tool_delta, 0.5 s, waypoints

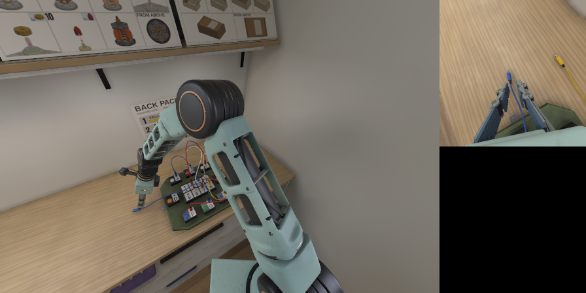R -351 620 326, -40 91 -10, -23 0 97, 21. Head 2 42. Camera 683, 0 67 74, 100 0 0

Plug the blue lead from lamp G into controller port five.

R505491546498548502500 E500499
